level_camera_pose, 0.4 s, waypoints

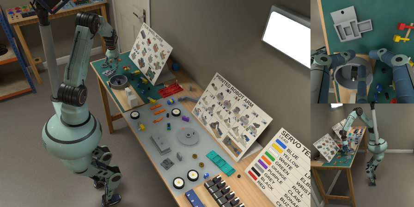R -303 1069 1476, 0 100 -1, 100 1 7, 31, tips 0 -23 146, 20 12 146, -21 11 146. Base. Camera 2008, -1 70 71, 100 1 0
R424767619500600499600501507031t500500500i500500500m500500500 B500500500

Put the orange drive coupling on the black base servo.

R411771657500600500597500523031t500501500i499499500
